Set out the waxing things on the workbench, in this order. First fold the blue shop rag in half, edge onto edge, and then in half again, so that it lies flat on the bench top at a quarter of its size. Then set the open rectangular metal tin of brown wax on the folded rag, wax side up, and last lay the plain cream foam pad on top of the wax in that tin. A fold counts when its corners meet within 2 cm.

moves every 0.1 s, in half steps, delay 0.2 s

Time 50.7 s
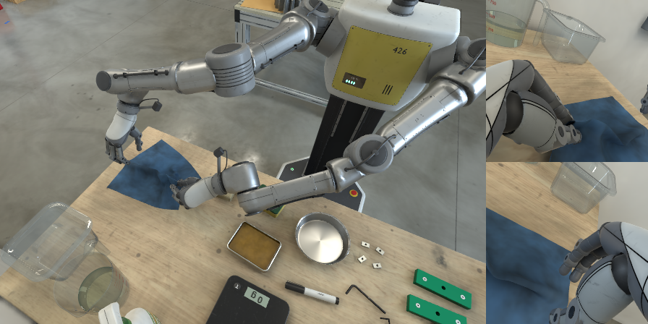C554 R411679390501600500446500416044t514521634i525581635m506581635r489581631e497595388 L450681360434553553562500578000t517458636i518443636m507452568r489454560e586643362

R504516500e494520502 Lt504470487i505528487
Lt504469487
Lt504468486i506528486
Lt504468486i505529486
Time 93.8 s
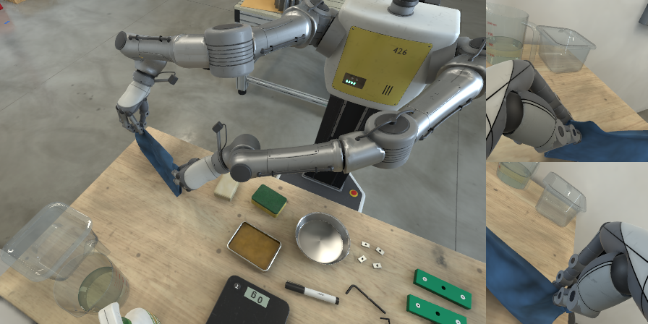C554 R418663404491598485445482418000t517542635i526553635m506554635r489552632e496585390 L453668364439565546562504578000t517458636i518444636m507452568r489454560e584615352

R492496492497504503500t505536482 L489494489t505461481
R493498494t505536482 L491496489t505461481
R499504498497504503500t505536482 L498502496499500503500t505461481
R505510502497504503500t505536482 L506510504t505461481
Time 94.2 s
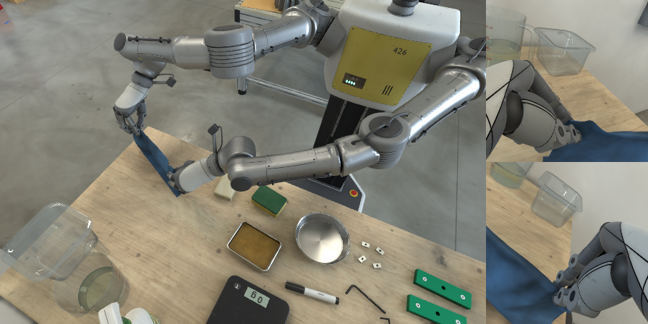C554 R415664402489598484443480420000t517542635i526553635m506554635r489552632e496585390 L450667362439565546563504577000t517458636i518444636m507452568r489454560e582621356

R515516509497506503500t505536482 L513512510497502503500t505461481
R522522515495506504500t505536482 L519516514497502503500t505461481
R527528521493508505500t505536482e497510499 L528522519498502505500t505461481
R533534525493510505500t505536482e497512499 L532526523500504504500t505461481
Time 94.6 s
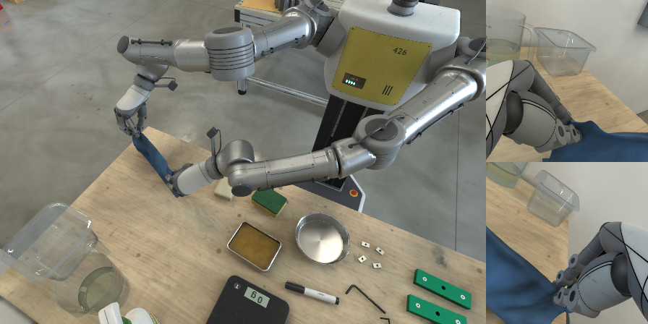C554 R416666402487598483441478422000t517542635i526553635m506554635r489552632e497586389 L450669362439564546564506577000t517458636i518444636m507452568r489454560e583623356

R539538529493510505500t505536482e496518500 L535530526497506503500t505461481
R541540530492512508500t505536482 L538534527497504503500t505461481e513502484
R539540531492512508500t505536482 L538532527497504503500t505461481
R536538528493510505500t505536482 L535530526497504503500t505461481
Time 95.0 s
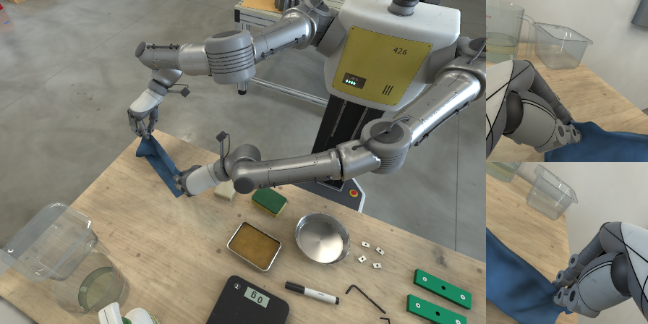C554 R423674408481596479437471428000t517542635i526553635m506554635r489552632e496590389 L455676366438563547566510575000t517458636i518444636m507452568r489454560e586622351

R532532523495508504500t505536482 L532526523496504502500t505461481
R528526519495508504500t505536482 L525522518496504502500t505461481
R522520515494506502500t505536482 L519516514t505461481
R516514513496504502500t505536482e502526495 L514510512t505461481
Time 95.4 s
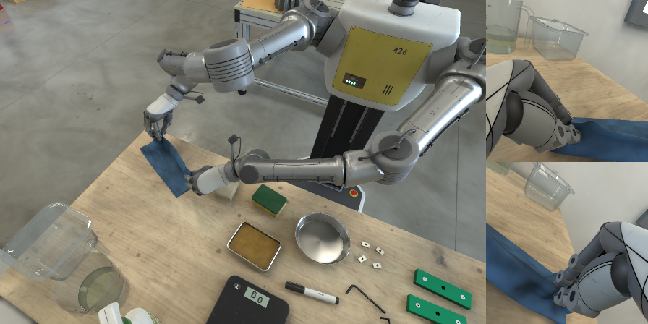C554 R429682413475594476433465435000t517542635i526553635m506554635r489552632e495595389 L461682370438562547567513573000t517458636i518444636m507452568r489454560e591630348

R509506507t505536482 L510504509t505461481
Rt505536482 Lt505461481
Rt505536482 Lt505461481
Rt505536482 Lt505461481
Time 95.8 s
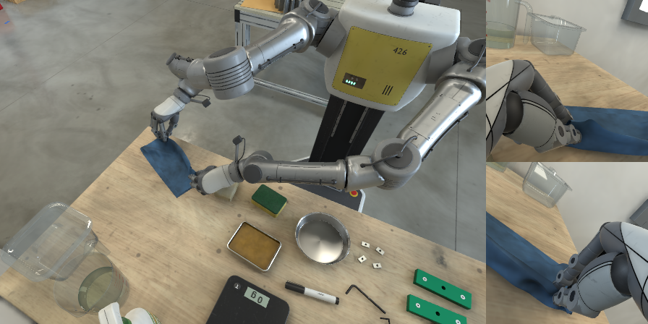C554 R431685415473593475432463437000t517542635i526553635m506554635r489552632e495598389 L463685372438563547568513572000t517458636i518444636m507452568r489454560e593633347

Rt505536482 Lt505461481
Rt505536482 Lt505461481
Rt505536482 L503498501t505461481
Rt505536482 Lt505461481
Rt505536482 L503498501t505461481
Rt505536482 Lt505461481
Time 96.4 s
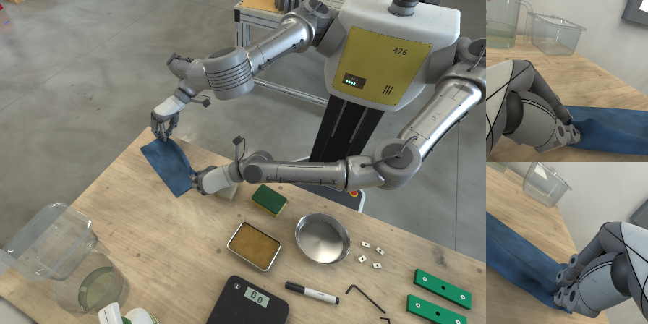C554 R431685415473593475432463437000t517542635i526553635m506554635r489552632e495598389 L463685372438563547568513572000t517458636i518444636m507452568r489454560e593633347

Rt505536482 Lt505461481
Rt505536482 Lt505461481
Rt505536482 Lt505461481
Rt505536482 Lt505461481
Rt505536482 Lt505461481
Rt505536482 Lt505461481
Rt505536482 Lt505461481
Rt505536482 Lt505461481
Rt505536482 Lt505461481
Rt505536482 Lt505461481
Rt505536482 Lt505461481
Rt505536482 Lt505461481
Rt505536482 Lt505461481
Rt505536482 Lt505461481
Rt505536482 Lt505461481
Rt505536482 Lt505461481
Rt505536482 Lt505461481
Rt505536482 Lt505461481
Rt505536482 Lt505461481
Rt505536482 Lt505461481
Rt505536482 Lt505461481
Rt505536482 Lt505461481
Rt505536482 Lt505461481
Rt505536482 Lt505461481
Rt505536482 Lt505461481
Rt505536482 Lt505461481
Rt505536482 Lt505461481
Rt505536482 Lt505461481
Rt505536482 Lt505461481
Rt505536482 Lt505461481
Rt505536482 Lt505461481
Rt505536482 Lt505461481
Rt505536482 Lt505461481
Rt505536482 Lt505461481
R505498502499500503500t505536482 L506498504499500503500t505461481
R509498505494500507500t505536482 L509500507t505461481
R513500510492500512500t505536482 L513500510499500503500t505461481
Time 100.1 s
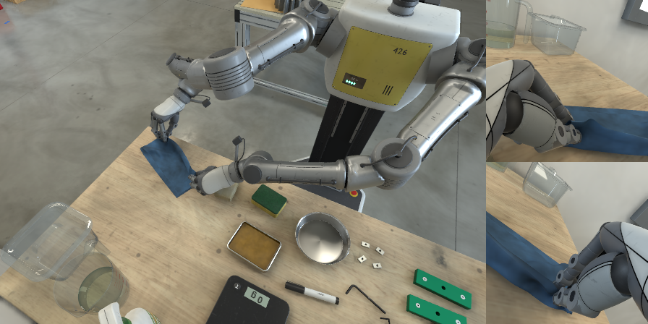C554 R431685415473593475432463437000t517542635i526553635m506554635r489552632e495598389 L463685372438562547568514572000t517458636i518444636m507452568r489454560e593633347

R514500512489500515500t505536482 L515500511497500503500t505461481
R514500512488500514500t505536482 L515500511497500503500t505461481
R513502510491500510500t505536482 L513502510t505461481
R509500507494500507500t505536482 L509500507499500503500t505461481
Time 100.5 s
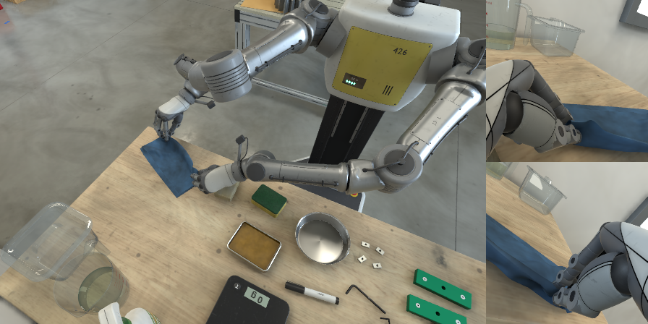C554 R433685416465589469435454439000t517542635i526553635m506554635r489552632e493601390 L465685373436562546568516572000t517458636i518444636m507452568r489454560e595637347

Rt505536482 Lt505461481
R504498500498500501500t505536482 Lt505461481
Rt505536482 Lt505461481
R503498501t505536482 Lt505461481
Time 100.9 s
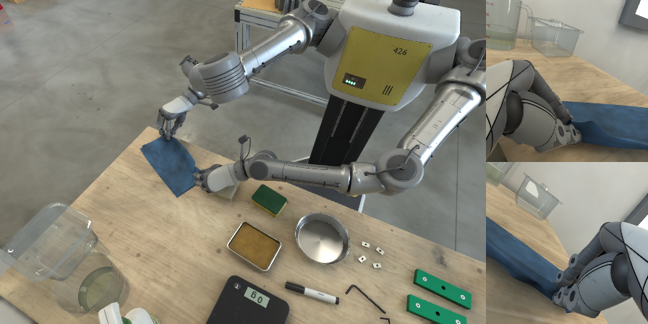C554 R434685417462586467437449441000t517542635i526553635m506554635r489552632e492603391 L466686374436562546567517572000t517458636i518444636m507452568r489454560e597640346

Rt505536482 Lt505461481
Rt505536482 Lt505461481
Rt505536482 Lt505461481
Rt505536482 Lt505461481
Rt505536482 Lt505461481
Rt505536482 Lt505461481
Rt505536482 Lt505461481
Rt505536482 Lt505461481
Rt505536482 Lt505461481
Rt505536482 Lt505461481
Rt505536482 Lt505461481
Rt505536482 Lt505461481
Rt505536482 Lt505461481
Rt505536482 Lt505461481
Rt505536482 Lt505461481
Rt505536482 Lt505461481
Rt505536482 Lt505461481
Rt505536482 Lt505461481
Rt505536482 Lt505461481
Rt505536482 Lt505461481
Rt505536482 Lt505461481
Rt505536482 Lt505461481
R503496501t505536482 L503496501t505461481
R496486495503500497500t505536482 L497488497502500499500t505461481
R486474488504500494500t505536482e513472490 L490478491t505461481
R476462480508500492500t505536482e519458488 L485468485503498497500t505461481
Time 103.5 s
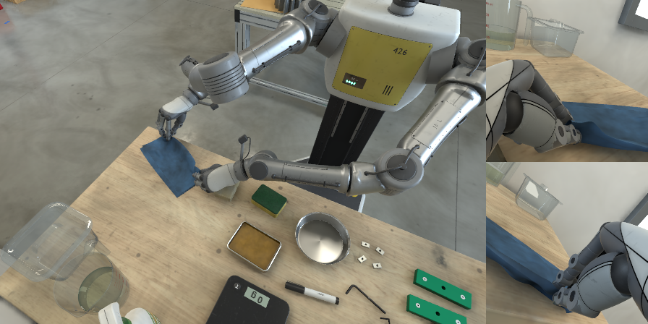C554 R434685417462587467437450441000t517542635i526553635m506554635r489552632e492602391 L465685374436561546567517572000t517458636i518444636m507452568r489454560e596639346

R470452476511500489500t505536482e524448485 L480460483502498495500t505461481
R466446471512500486500t505536482e530444483 L473456479502498495500t505461481
R461444469513502486500t505536482e530450485 L470456476505498496500t505461481
R456446464513502486500t505536482e528458488 L468456472505496496500t505461481e461442530
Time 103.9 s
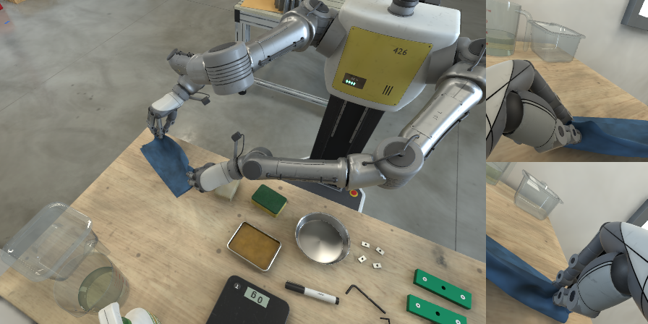C554 R427676412470591472433459438000t517542635i526553635m506554635r489552632e496592389 L460678370437563547567513573000t517458636i518444636m507452568r489454560e590627348

R456448462513500486500t505536482e522464491 L466454471505496496500t505461481e468474533
R459456465514500487500t505536482e514476496 L471460473503496497500t505461481
R464466472511502489500t505536482 L476468480504496498500t505461481
R475474478508502492500t505536482 L486480487504498498500t505461481
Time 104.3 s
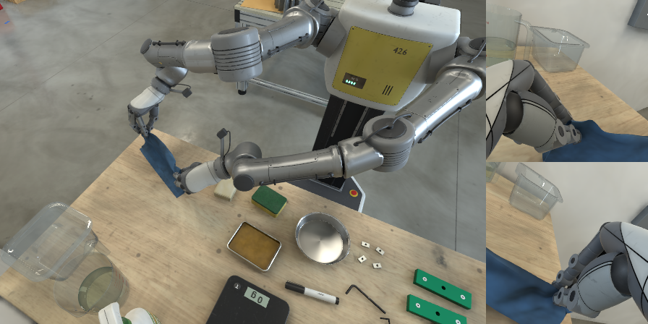C554 R418667405480596482429473435000t517542635i526553635m506554635r489552632e501584387 L452669363438563547566509575000t517458636i518444636m507452568r489454560e584619353

R484482487507500495500t505536482 L492486492t505461481
R493490494t505536482 L499492498t505461481
R499494498t505536482 Lt505461481
Rt505536482 Lt505461481
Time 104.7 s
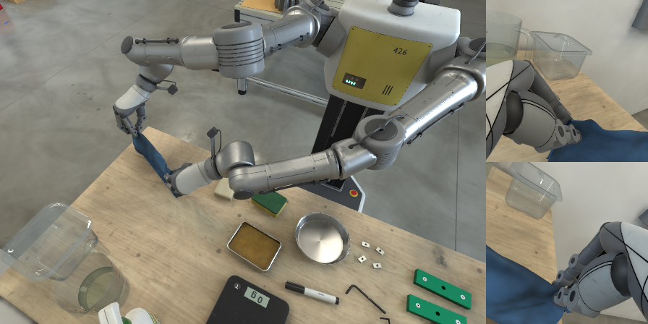C554 R414663401485598486428480434000t517542635i526553635m506554635r489552632e501582387 L449667361439564547565507575000t517458636i518444636m507452568r489454560e582623357

Rt505536482 Lt505461481
Rt505536482 Lt505461481
Rt505536482 Lt505461481
Rt505536482 Lt505461481
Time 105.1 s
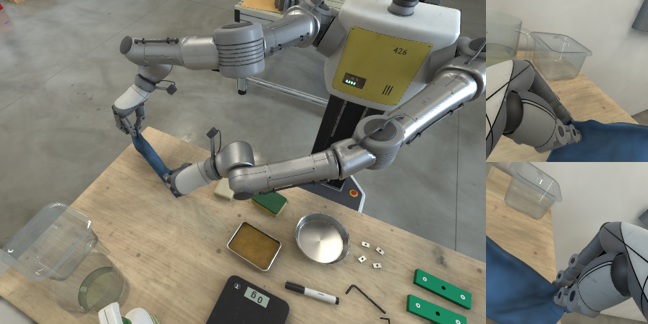C554 R414663401485598486428479434000t517542635i526553635m506554635r489552632e502582387 L449667361439563547565507575000t517458636i518444636m507452568r489454560e582623357

Rt505536482 L509494505t505461481
Rt505536482 Lt505461481
Rt505536482 Lt505461481
Rt505536482 Lt505461481
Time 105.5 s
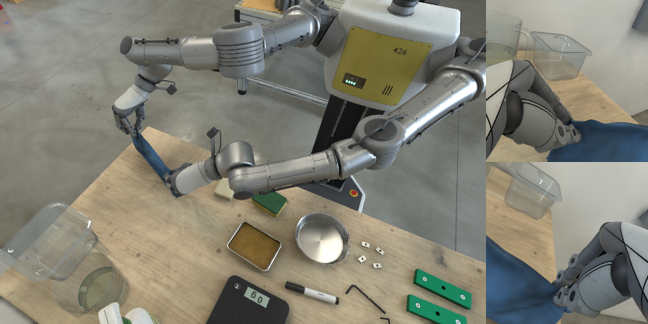C554 R414663401485598486428479434000t517542635i526553635m506554635r489552632e502582387 L449667361439563547565507575000t517458636i518444636m507452568r489454560e582623356

Rt505536482 Lt505461481
Rt505536482 Lt505461481
Rt505536482 Lt505461481
Rt505536482 Lt505461481
Rt505536482 Lt505461481
Rt505536482 Lt505461481
Rt505536482 Lt505461481
Rt505536482 Lt505461481
Rt505536482 Lt505461481
Rt505536482 Lt505461481
Rt505536482 Lt505461481
Rt505536482 Lt505461481
Rt505536482 Lt505461481
Rt505536482 Lt505461481
Rt505536482 Lt505461481
Rt505536482 Lt505461481
Rt505536482 Lt505461481
Rt505536482 Lt505461481
Rt505536482 Lt505461481
Rt505536482 Lt505461481
Rt505536482 Lt505461481
Rt505536482 Lt505461481
Rt505536482 Lt505461481
Rt505536482 Lt505461481
Rt505536482 Lt505461481
R503502501t505536482 L505502502t505461481
R502508499t505536482 L505508502t505461481
R502514499t505536482 L505512502t505461481
R502516499498500501500t505536482 L505514502t505461481e497514512
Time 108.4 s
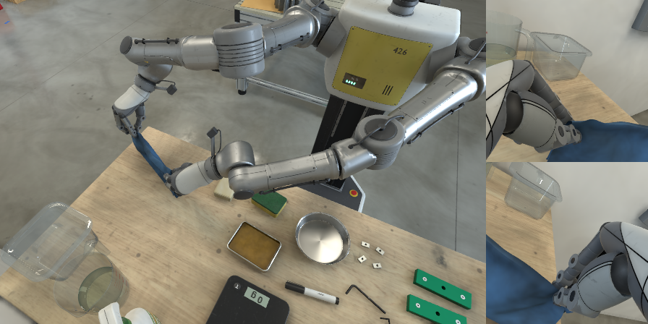C554 R414664401485598486428479434000t517542635i526553635m506554635r489552632e501583387 L449667361439563547565507575000t517458636i518444636m507452568r489454560e582623357

R506516504497500503500t505536482 L509516507t505461481e499510507
R510516509495500504500t505536482 L513514510t505461481
R516516513494500507500t505536482 L519514514499500503500t505461481
R522518517494502507500t505536482 L522512515497500503500t505461481
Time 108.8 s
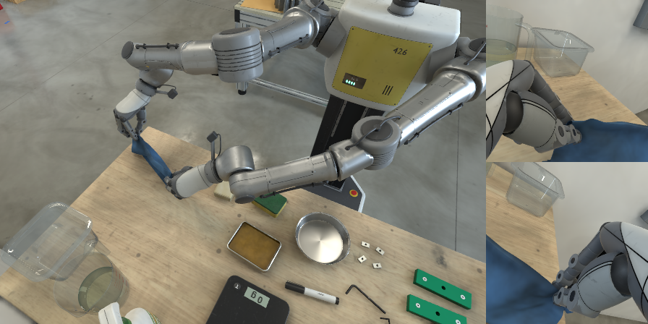C554 R414668401484597485428477434000t517542635i526553635m506554635r489552632e500586387 L449671361439563547565507575000t517458636i518444636m507452568r489454560e582625357

R528522519492500508500t505536482 L525514518497502503500t505461481
R532526523489500511500t505536482e485520506 L529518522496502502500t505461481e507486486
R534530529488500512500t505536482e482524510 L535524526496502502500t505461481e511486485
R538534532486500513500t505536482e478532509 L538526527497502503500t505461481e517512478
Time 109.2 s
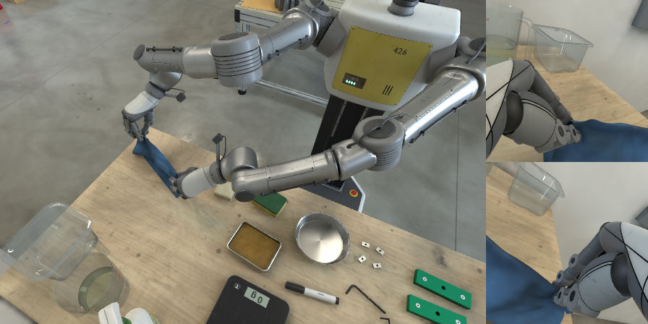C554 R417672404479596481429472435000t517542635i526553635m506554635r489552632e500588387 L451674363437562547565509575000t517458636i518444636m507452568r489454560e583622355

R539536531487500514500t505536482e475540513 L538526527497504503500t505461481
R539536529487500514500t505536482e485556504 L536526528495504504500t505461481
R533530525488500512500t505536482e493568499 L532522523494502502500t505461481
R529526522491500508500t505536482e495564498 L526520519496502502500t505461481
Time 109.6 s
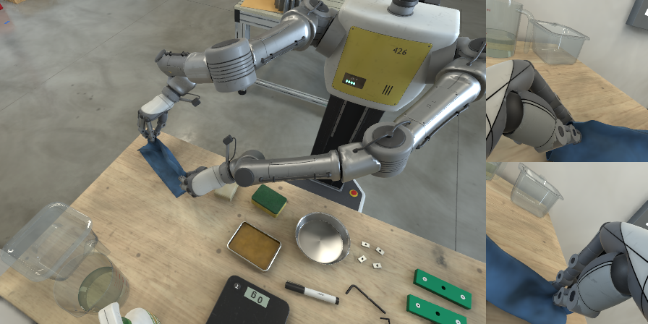C554 R425680410468590472433457439000t517542635i526553635m506554635r489552632e495597389 L458681368437562547567513573000t517458636i518444636m507452568r489454560e589628349

R523518518492500508500t505536482e491540504 L520512515497502503500t505461481
R517514514493500505500t505536482 L516510513t505461481
R510508509t505536482 L510506509t505461481
R505500502498500501500t505536482 Lt505461481
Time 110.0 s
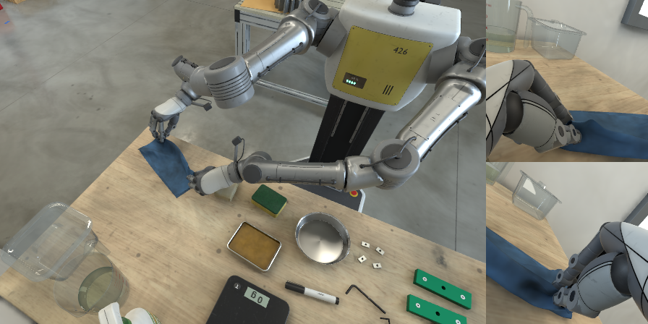C554 R430684414463587466436450442000t517542635i526553635m506554635r489552632e495605389 L462684371436562546567516572000t517458636i518444636m507452568r489454560e593635348

Rt505536482 Lt505461481
Rt505536482 Lt505461481
Rt505536482 Lt505461481
Rt505536482 Lt505461481
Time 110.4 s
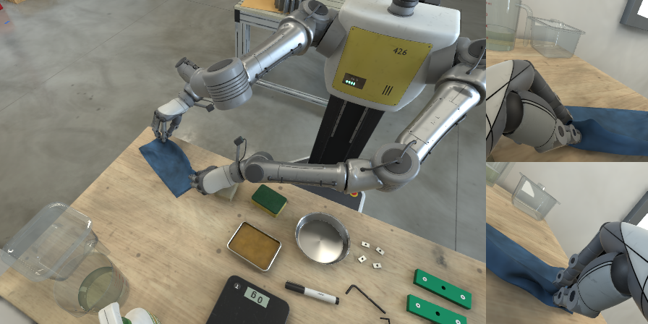C554 R430686415462586465436448443000t517542635i526553635m506554635r489552632e494606389 L463685372436561546567516572000t517458636i518444636m507452568r489454560e594637348

Rt505536482 L503498501t505461481
Rt505536482 L503500501t505461481
Rt505536482 L503500501t505461481
Rt505536482 Lt505461481
Rt505536482 Lt505461481
Rt505536482 Lt505461481
Rt505536482 Lt505461481
